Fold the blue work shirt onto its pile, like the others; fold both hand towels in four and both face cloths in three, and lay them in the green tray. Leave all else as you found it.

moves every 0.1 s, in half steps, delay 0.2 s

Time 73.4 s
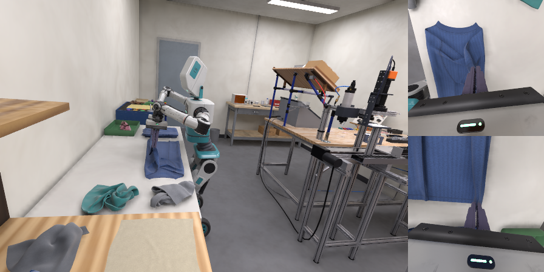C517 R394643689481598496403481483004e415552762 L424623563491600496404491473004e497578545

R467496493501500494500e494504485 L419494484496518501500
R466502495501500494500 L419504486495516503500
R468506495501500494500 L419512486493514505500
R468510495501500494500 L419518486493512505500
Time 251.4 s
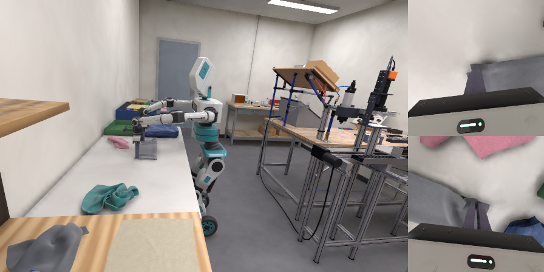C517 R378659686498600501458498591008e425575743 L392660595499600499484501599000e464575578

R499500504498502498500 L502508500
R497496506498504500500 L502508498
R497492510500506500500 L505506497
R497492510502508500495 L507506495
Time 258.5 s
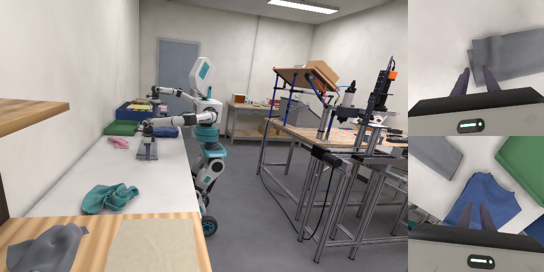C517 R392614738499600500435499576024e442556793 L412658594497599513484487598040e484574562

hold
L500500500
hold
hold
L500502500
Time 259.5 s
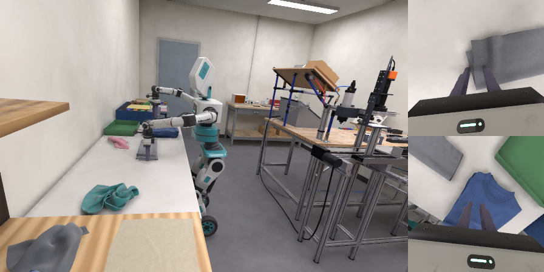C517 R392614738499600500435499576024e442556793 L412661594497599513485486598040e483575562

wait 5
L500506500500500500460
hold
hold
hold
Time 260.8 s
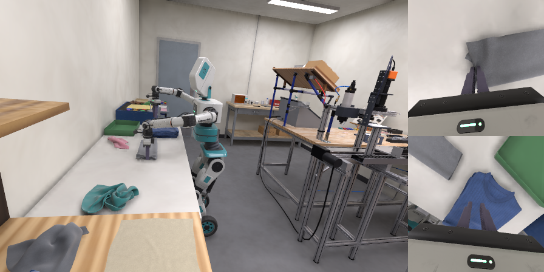C517 R392614738499600500435499576024e442556793 L411660595496599513485486598007e483575563

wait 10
L504494501
L504478503
L501460508
L498446514
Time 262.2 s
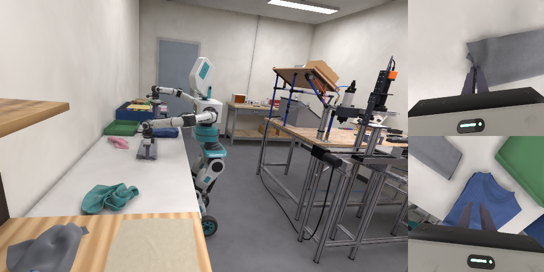C517 R392614738499600500435499576024e442556793 L411659595496599513485486598005e483574562

L495442520
L495444521500502498500
L495446523498502498500
L494448527e486474512
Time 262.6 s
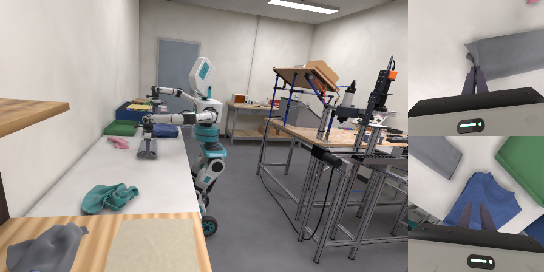C517 R392614738499600500435499576024e442556793 L411647598497599513485487598005e482570563

L493450533498500500500e486470514
L493454535
L492456539498500498500
L490458541
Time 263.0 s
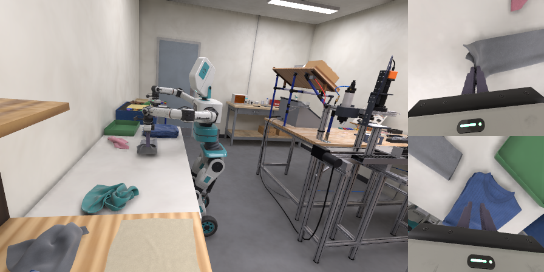C517 R392614738499600500435499576024e442556793 L409636605497599511485488598005e479565566

L489462545498500500500
L489466547
L491472551
L490476553e476480529
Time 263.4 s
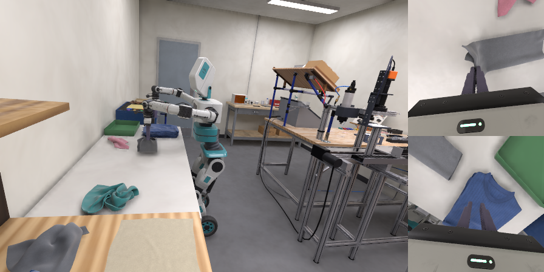C517 R392614738499600500435499576024e442556793 L407627614498599510485490598005e473561571

Re502494500 L488478553
L488478555
L488482555
L488488557
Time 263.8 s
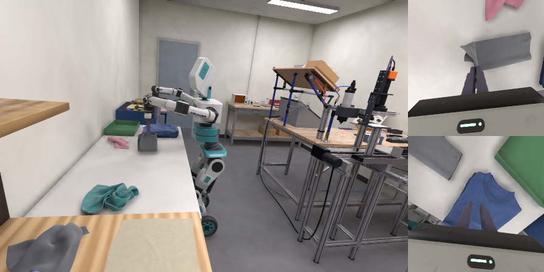C517 R392614738499600500435499576024e442555793 L405622626498599510485490598005e467557578

L487492559
L489496561
L489502559e476492539
L487508559502500502500
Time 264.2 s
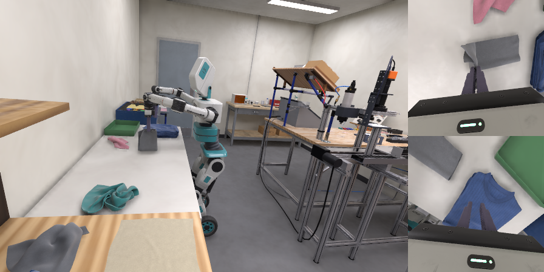C517 R392614738499600500435499576024e442555793 L402619639498599510485490598005e461556586

L488510557
L488514557504500501500
L488518557
L488520557
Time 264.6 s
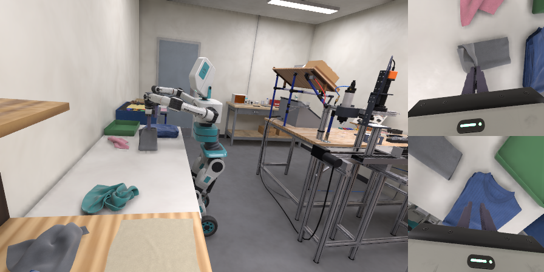C517 R392614738499600500435499576024e442555793 L399621652498599511486489598005e456556595

L488522555502498502500e482504538
L488524555504498503500
L489528551
L489532551504498501500
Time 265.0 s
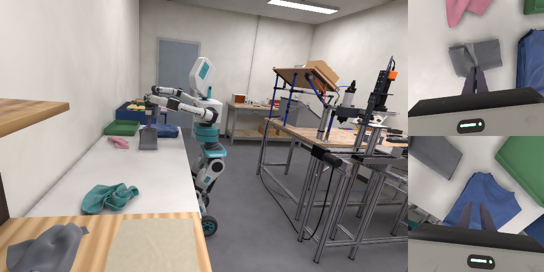C517 R392614738499600500435499576024e442555793 L396625664497599512485487598005e451558604

L491534547
L491536545504498501500
L490540543
L490542539502496500500e491518533
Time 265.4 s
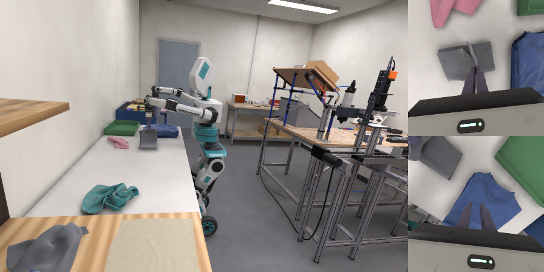C517 R392614738499600500435499576024e442555793 L394633675497599514484485598005e448563612

L494534529
L497522522
L499510510502500500500
hold
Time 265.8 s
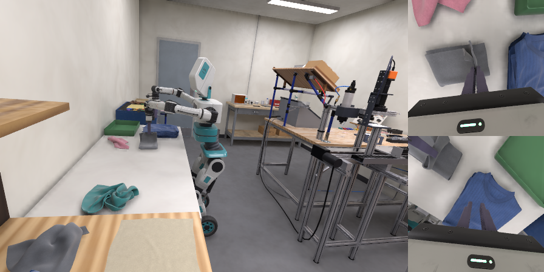C517 R392614738499600500435499576024e442555793 L392641683497599515482484597005e446567618

hold
L500500500
hold
hold
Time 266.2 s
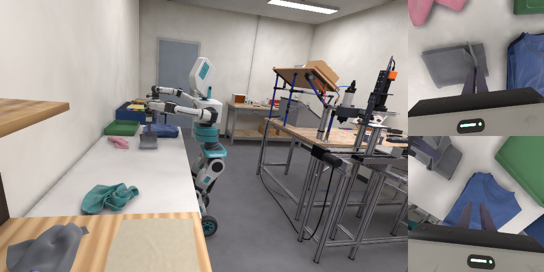C517 R392614738499600500435499576024e442555793 L392641684497599516482484597005e446567618

hold
L499504508500498500500
L496510516498496500500
L495518520
L495522521496496501500
L495522521496496501500
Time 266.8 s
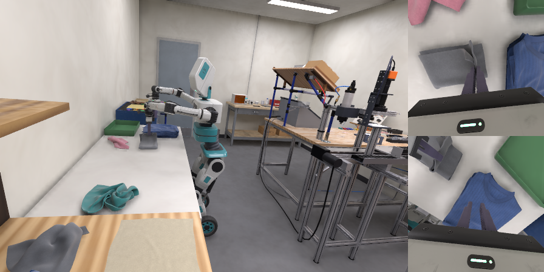C517 R392614738499600500435499576024e442555793 L392644686497599515481485597005e445569622

L495522521496496501500
L495526520496496499500
L497528518496496499500
L498530516496498499500
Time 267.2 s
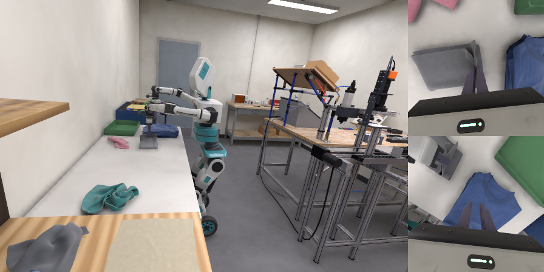C517 R392614738499600500435499576024e442555793 L391649691497599512478488597005e444572629

L498530514496498499500
L499524510
L499516506498498502500
hold
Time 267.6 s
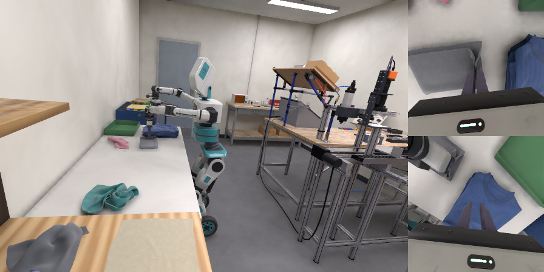C517 R392614738499600500435499576024e442555793 L390655694497600509476491597005e444576635

L500502500
hold
hold
L500500500500500498529
hold
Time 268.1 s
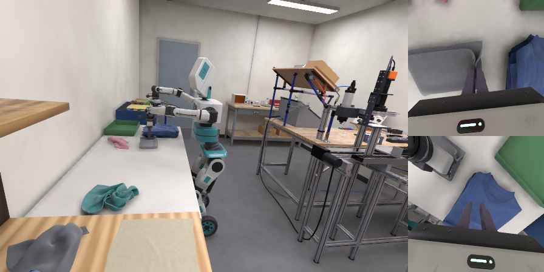C517 R392614738499600500435499576024e442555793 L390656694497600508476491597005e444576635

L500502500500500500500
hold
hold
hold
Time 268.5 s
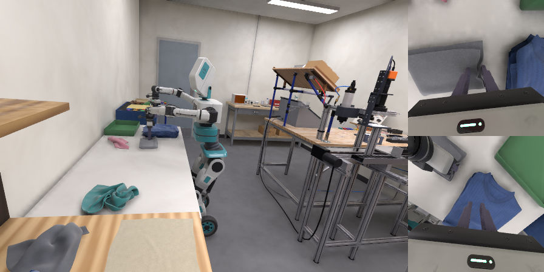C517 R392614738499600500435499576024e442555793 L390656694497600508476491597034e444576636

L500496502
L499478506504500501500e498482500
L499456510506500499500
L503438505506494499500
L507430497504486499500
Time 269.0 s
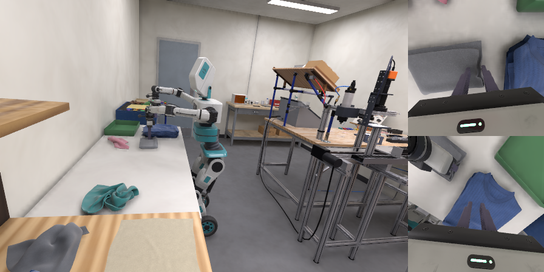C517 R392614738499600500435499576024e442555793 L390651695497599510476489596034e444573635

L509432481502478498500
L513440468501472496500
L515444450499470496500e507456453
L517446440497470495500e514454445
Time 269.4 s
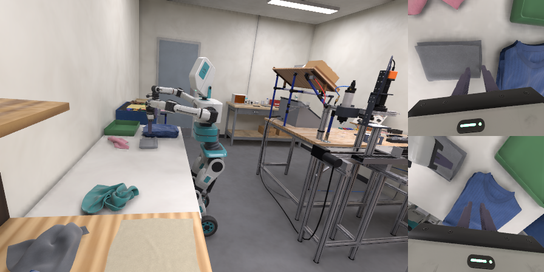C517 R392614738499600500435499576024e442555793 L392637691497599512461488591034e445565628

L518450430497470493500e517462440
L521456426499470494500e520466434
L521460422499472496500
L522462420497472495500
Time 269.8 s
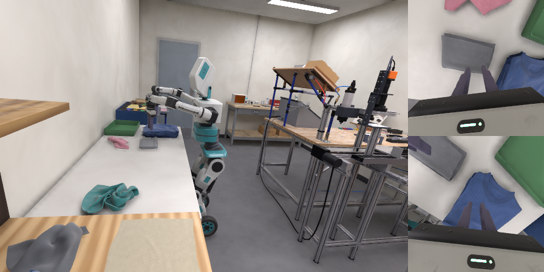C517 R392614738499600500435499576024e442555793 L396626676497599510440490580034e449556614

L522464420497472495500
L522470420497470493500e530478444
L521474422497470493500e532478450
L519478426497470495500e534484450
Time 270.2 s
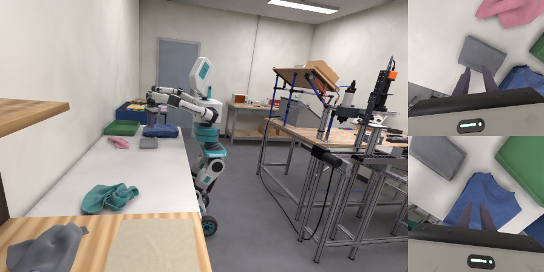C517 R392614738499600500435499576024e442555793 L401618658498600508424493564034e455550599

L518482432497470495500e533488454
L515484436498470498500e530490460
L513484439498470498500e530492462
L513486439498470498500e530494464
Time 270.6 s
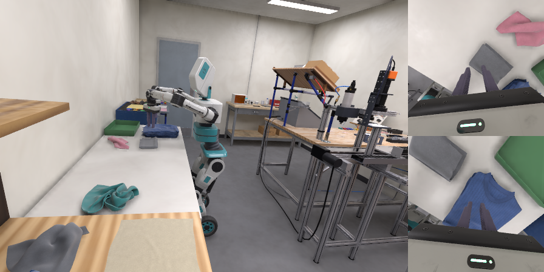C517 R392614738499600500435499576024e442555793 L405613643498600506411496545034e463547589

L515488440498470498500e529494468
L515488441498470498500e529494470
L515486441498470498500
L515486440496470497500
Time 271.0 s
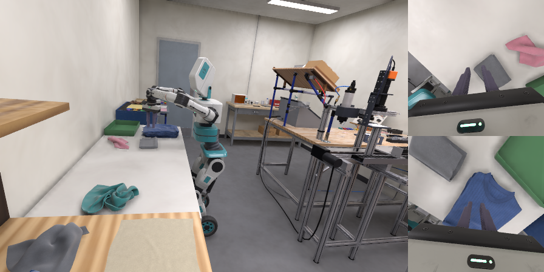C517 R392614738499600500435499576024e442555793 L408610629498600505403497523034e470546581

L515488440496470497500
L513490441498470498500
L513492441498468498500e529498478
L513492441498468498500e529496480
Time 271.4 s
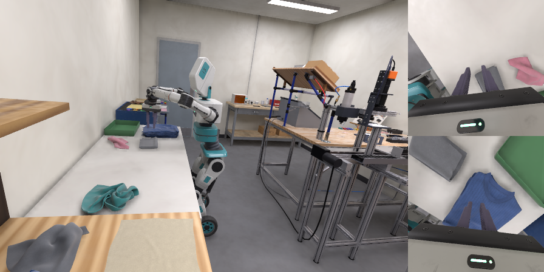C517 R392614738499600500435499576024e442555793 L412608616499600503400499500034e477546574

L514490443498470498500e527500480
L515492441496470497500e527502480
L513494441496470499500e527502482
L512494443498470500500e525502483
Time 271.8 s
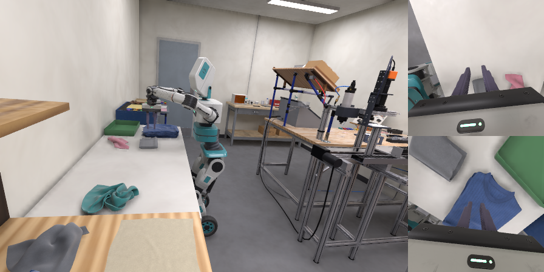C517 R392614738499600500435499576024e442555793 L415606603500600502403500476034e483546570

L512496445498470498500
L512496447498470498500
L512498447498470498500
L510498447498470498500
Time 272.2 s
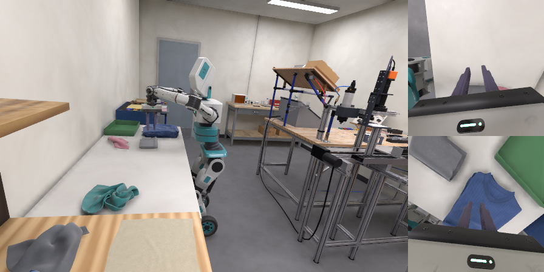C517 R392614738499600500435499576024e442555793 L418605591500600501411501454034e489547566

L508500459498476500500
L506500473498484500500
L504500486
hold
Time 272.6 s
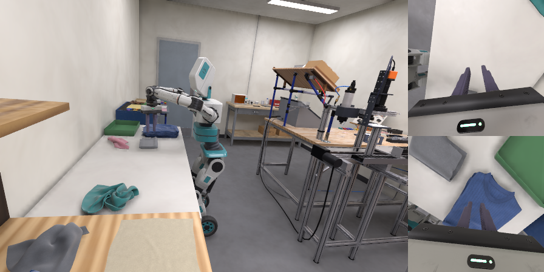C517 R392614738499600500435499576024e442555793 L420605582501600500421501438034e492549564

hold
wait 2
B500500501
B502500509
B505500524
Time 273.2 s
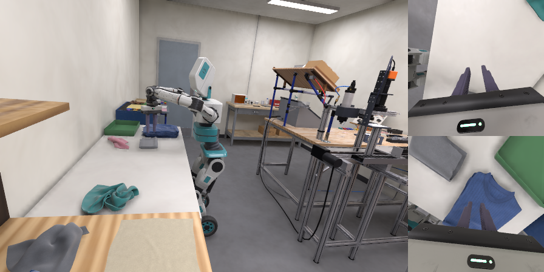C517 R392614738499600500435499576024e442555793 L420605581501600500422501438034e492549564

R498500498 L500500498 B509500540
L501502496 B513501553
L501500496500498500500 B515501561
R500500498 B515501565
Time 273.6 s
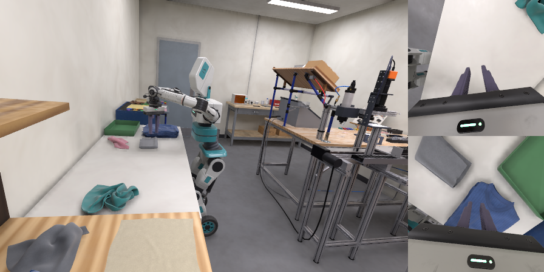C517 R384614722499600500427499569024e428555782 L430604569501600500429501430034e503549560

R500500498 B514501565
B513501560
B511500550
R500500502 B508500536
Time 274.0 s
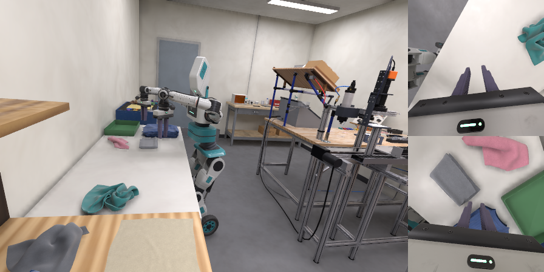C517 R374614691499600500415499553024e405555759 L450604551501600500445501417034e523549557

B505500520
L500500502
R499500504 L498500502
hold
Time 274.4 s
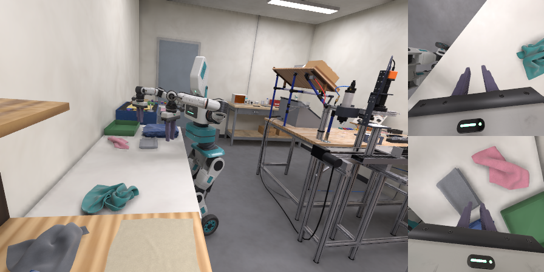C517 R372614680499600500412499547024e398555750 L458604546501600500451501413034e530549556

hold
L500500500
hold
hold
R505506495500504500526 L498500498500492502540
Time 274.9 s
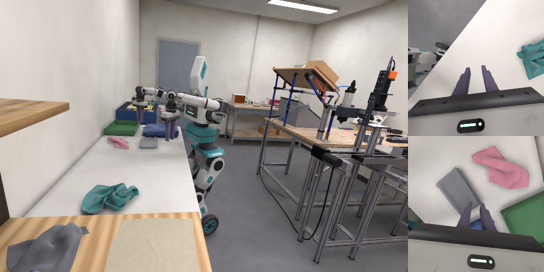C517 R372614681499600500412499547024e399555751 L457605546501600500451501413034e530549557

R510510487502508500500 L495500493497484504540
R515516482502512502500 L493502491497478504540
R517518480502516502500 L492502489497472506540
R519520479502516502500 L492502489497470508540
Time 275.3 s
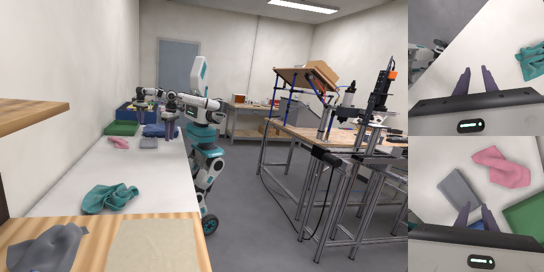C517 R374616679498600501414498552051e398555749 L456605545500600499461499408046e530549556

R520520477502516502500 L492502489497470508522
R517520478502516500500 L492502487497470506500
R517520478502516500500 L490502486497470506500
R519520479502516502500 L490502486497470506500e502494502
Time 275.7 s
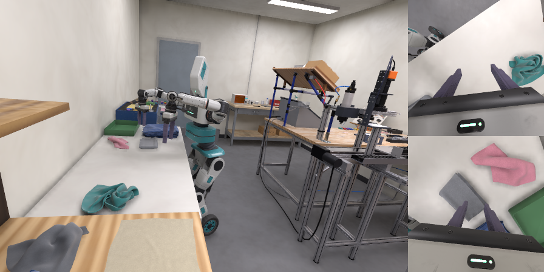C517 R378621674497600503422496562050e397556745 L454605542495600496483495402090e531550556

R519520479502516502500 L492502487497470506500
R519520479502516500500 L492500489497470508500
R517520478502516500500 L492502489497470508500
R518518476502516502500 L492504487497470506500
